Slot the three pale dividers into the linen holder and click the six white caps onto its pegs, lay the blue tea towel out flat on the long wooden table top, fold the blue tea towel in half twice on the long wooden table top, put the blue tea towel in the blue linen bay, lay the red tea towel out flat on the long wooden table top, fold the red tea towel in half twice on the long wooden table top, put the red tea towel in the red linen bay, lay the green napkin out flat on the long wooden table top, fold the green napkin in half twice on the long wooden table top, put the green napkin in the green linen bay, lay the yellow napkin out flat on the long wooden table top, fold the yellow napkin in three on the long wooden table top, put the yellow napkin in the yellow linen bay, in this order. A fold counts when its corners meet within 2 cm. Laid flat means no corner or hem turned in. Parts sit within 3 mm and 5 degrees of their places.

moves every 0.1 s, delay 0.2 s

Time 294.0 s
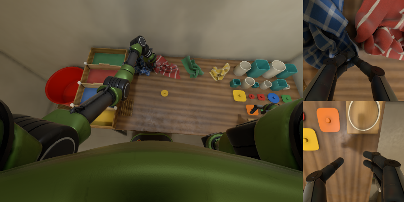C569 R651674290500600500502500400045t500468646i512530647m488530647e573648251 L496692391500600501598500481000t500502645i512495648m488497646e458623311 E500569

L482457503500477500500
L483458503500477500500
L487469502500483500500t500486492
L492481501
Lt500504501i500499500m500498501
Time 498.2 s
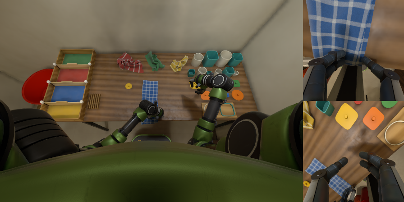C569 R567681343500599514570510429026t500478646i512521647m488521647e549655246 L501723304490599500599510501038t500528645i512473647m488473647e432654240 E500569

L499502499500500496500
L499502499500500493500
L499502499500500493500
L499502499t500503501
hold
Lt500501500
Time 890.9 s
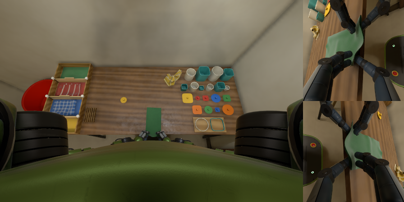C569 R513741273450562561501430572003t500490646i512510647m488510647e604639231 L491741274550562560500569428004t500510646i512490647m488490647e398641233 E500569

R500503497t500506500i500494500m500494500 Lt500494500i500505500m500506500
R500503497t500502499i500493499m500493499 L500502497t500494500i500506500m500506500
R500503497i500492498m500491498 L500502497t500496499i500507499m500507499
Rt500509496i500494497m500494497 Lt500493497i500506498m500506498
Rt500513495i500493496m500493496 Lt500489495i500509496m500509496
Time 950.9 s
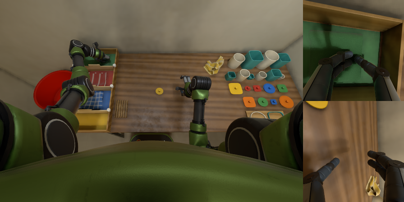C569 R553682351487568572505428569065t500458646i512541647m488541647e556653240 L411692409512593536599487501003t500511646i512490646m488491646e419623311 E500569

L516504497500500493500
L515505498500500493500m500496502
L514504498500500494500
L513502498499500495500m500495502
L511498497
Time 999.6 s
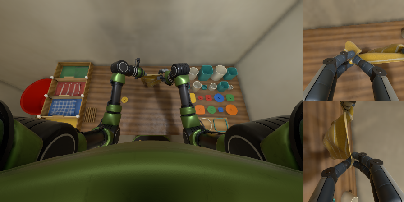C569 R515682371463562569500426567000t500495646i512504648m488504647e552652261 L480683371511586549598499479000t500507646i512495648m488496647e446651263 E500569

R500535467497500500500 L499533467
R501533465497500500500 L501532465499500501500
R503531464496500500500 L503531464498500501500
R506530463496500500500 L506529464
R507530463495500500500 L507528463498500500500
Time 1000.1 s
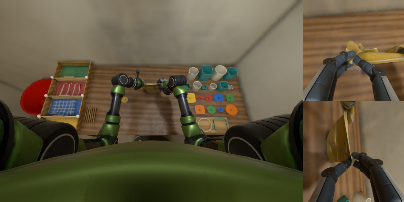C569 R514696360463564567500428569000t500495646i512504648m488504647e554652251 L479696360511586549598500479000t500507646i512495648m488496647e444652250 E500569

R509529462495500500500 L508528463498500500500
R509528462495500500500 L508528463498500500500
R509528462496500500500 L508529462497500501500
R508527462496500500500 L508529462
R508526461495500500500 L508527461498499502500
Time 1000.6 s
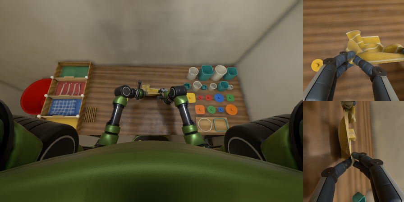C569 R516707346463568563500432574000t500495646i512504648m488504647e556652240 L481707346510588547598500479000t500507646i512495648m488496647e442652239 E500569

R509525460494499500500 L508524460498499503500
R509523459494500500500 L509522459498498503500
R509522458494500500500 L509521458498498504500
R508521458493500500500 L509520458498498504500
R508520457493500500500 L509520457498499504500
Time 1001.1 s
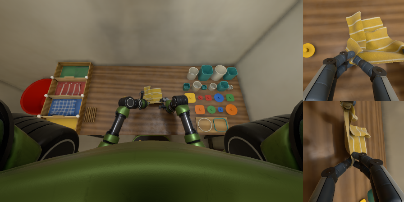C569 R519717331463572558500437578000t500495646i512504648m488504647e558651230 L484718332507590544598502480000t500507646i512495648m488496647e438650229 E500569

R508518457493500500500 L509519457498499504500
R508517456493500500500 L508518456498498504500
R508515456492500501500 L507516457498498504500
R508514456492500501500 L507515456498498505500
R507512458492500500500 L507513457499498505500
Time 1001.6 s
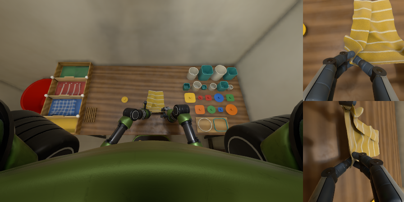C569 R523725316463577552500444583000t500495646i512504648m488504647e560648221 L488725316501591542598507483000t500507646i512495648m488496647e430648223 E500569

R507511460492500500500 L507512459499498505500
R506510467493500500500 L506509466499498503500
R505508475 L504506474499498502500
R503505484497500500500 L503504484499499501500
hold
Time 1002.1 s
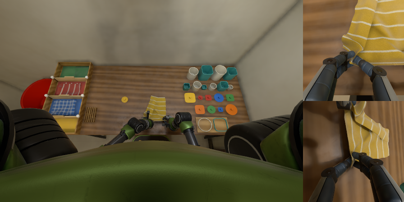C569 R525730300463582544500453588000t500495646i512504648m488504647e561645213 L490731300494591540598513486000t500507646i512495648m488497647e419646224 E500569

hold
R501500498
hold
hold
hold
hold
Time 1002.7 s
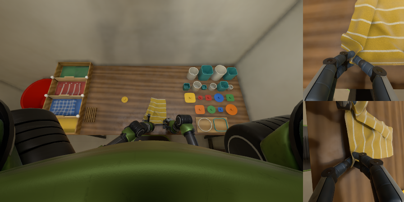C569 R526731296463583542500455589000t500495646i512504648m488504647e561644211 L491732296493592539598513486000t500507646i512495648m488497647e416645226 E500569

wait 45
R501500498 L499499500
R501499496t500508495i500493495m500495497 Lt500490495i500508496m500505497
R501499493t500495498i500505498m500507499 L498497500t500503498i500496498m500494499
R500499490t500485499i500512499m500517500 L498494500t500514499i500485499m500488499
R501499486t500483500i500519499m500515500 L498490500t500517499i500482499m500481500
R501499484t500483501i500517500m500516501 L498486500m500483500
R501499483t500491501i500510500m500509500 L497484500t500507500i500492500m500490501
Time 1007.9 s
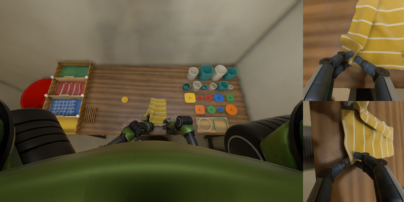C569 R526731294463583542500455589008t500487645i512511647m488513646e562643209 L490731296493592539598513486008t500514645i512488646m488490646e416645225 E500569

R501499483m500505500 L497483499
R501496484 L497484499
R502492485 L497486499
R502485488 L498491500
R501479492
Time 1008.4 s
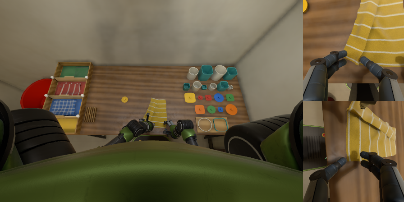C569 R527731288463583542500455589032t500475646i512524647m488524646e564641205 L489725296493592539598513486030t500524645i512477646m488477647e414644223 E500569

R501478495
R501480498 L500499500
R501487499
hold
hold
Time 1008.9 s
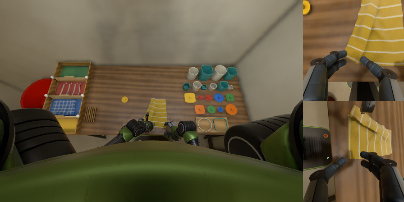C569 R527723285463583542500455589032t500475646i512524647m488524646e565638200 L489723296493592539598513486030t500524645i512477646m488477647e414644222 E500569

R500499500
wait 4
R501500501 L501500501
hold
hold
hold
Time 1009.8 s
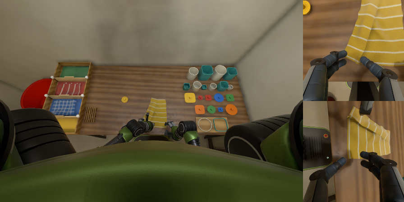C569 R527722285463583542500455589032t500475646i512524647m488524646e565637199 L489723296493592539598513486030t500524645i512477646m488477647e414644222 E500569

hold
R499501505t500492500i500509500m500508500 L500501503501503501500t500509500i500491500m500491500
R499501511t500491500m500509500 L500501506501508502500t500510500i500490500m500490500
R499502519500500499500i500508500 L500502511502514503500
R499501525 L500501515503519504500
R499502530 L501502518504522504500
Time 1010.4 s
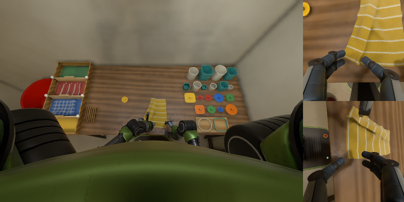C569 R527722286463583542500455589043t500469646i512529647m488529647e564638200 L489723297493591540598514484042t500531645i512471647m488471647e414644222 E500569

R499502531500500499500 L501501519504523505500
R499502532 L501501520504524505500
R499501531500501499500 L501501519504524505500
R499501531500501499500 L501502519504524505500
R499501532 L501502519504524505500
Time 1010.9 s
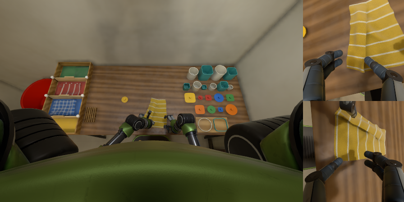C569 R527723297464583542500455589050t500466646i512533647m488533646e561643209 L489724303500589545589521459050t500534645i512467646m488467647e421646221 E500569

R499502532501501499500 L501502520504524505500
R498502533 L501502520503524505500
R498502532501501498500 L501503520503524506500
R498502532 L501502520504524506500
R498502531 L501503520504524505500
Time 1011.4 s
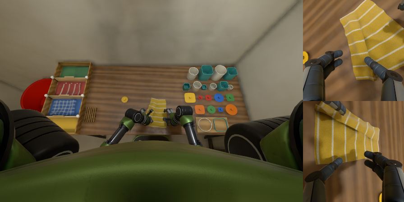C569 R526724309465584543500455589050t500466646i512533647m488533646e559648219 L490724311509587548569529434050t500534645i512467646m488467647e429648225 E500569

R499501532500500499500 L501502520504524505500
R499501532500500499500 L501502520504524505500
R499501532 L501501520504524506500
R499502532500501499500 L501502519504524506500
R498502532 L501501520504524505500
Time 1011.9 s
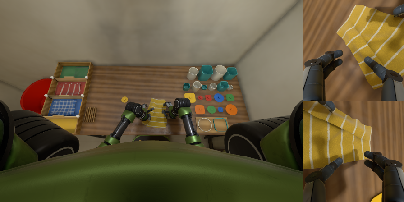C569 R526725321467584543500454589050t500466646i512533647m488533646e557651230 L491725319519585548543537418050t500534645i512467646m488467647e435651231 E500569

R498502531501501498500 L501502519503523505500
R498502530 L502502518503522505500
R498503525 L501504515503518504500
R499505518 L501507510502513503500
R499508510 L501509506502508502500
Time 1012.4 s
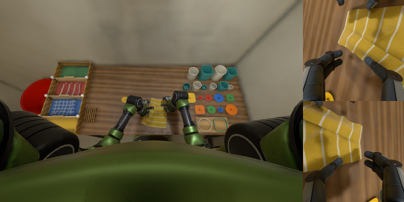C569 R525726334469584544500454589050t500466646i512533647m488533646e555652242 L491726326528585545512543411050t500534645i512467646m488467647e440652239 E500569

R500510505 L500511503
R500511502 L500511501
R501511501 L500512500
R500509501 L500510500
R500508500 L500508500
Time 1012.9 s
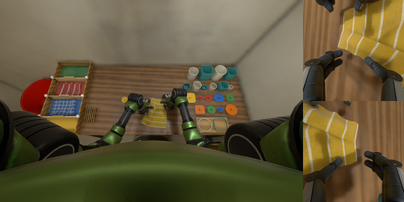C569 R525729339469584544500454589050t500466646i512533647m488533646e554653247 L492730329531584543500546411050t500534645i512467646m488467647e442652243 E500569

L500505500
hold
hold
Lt500502501
Rt500498500
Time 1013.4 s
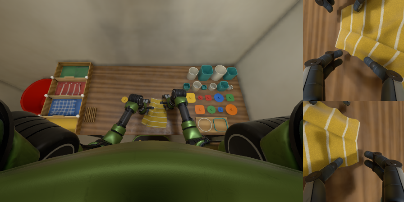C569 R525732339469584544500454589049t500467645i512533647m488533646e554653249 L492732330531585543500546411048t500533645i512467646m488467647e442652245 E500569

Lt500503502
Lt500504502
L499502501
Rt500497500 L496503500501499501500t500505501
L492503499501499502500
Rt500497501 L486503497501498503500t500505501
L482503496500498503500
Rt500497501 L481503495500498503500t500506501
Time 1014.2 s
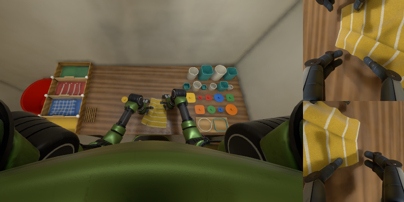C569 R525732340469584544500454589049t500467645i512533647m488533646e554653249 L491732330530585543500545411048t500532645i512467646m488467647e442652245 E500569

L483503496500499503500t500507501
L488503496500499503500t500508501
hold
Lt500509501
L497503498
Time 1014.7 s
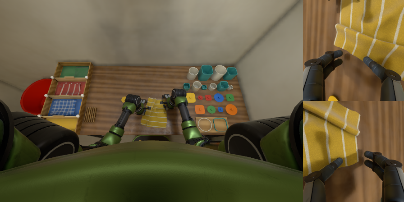C569 R525732340469584544500454589049t500466645i512533647m488533646e554653249 L485732329527586544500545411048t500532645i512467646m488467647e441652242 E500569

hold
Lt500510501
Rt500496501 L497503498
L493503497t500510501
L489503496501500502500t500510501
L484503495501499503500t500510501
L480503495t500510501
R500502499 L478504494500499503500t500510501
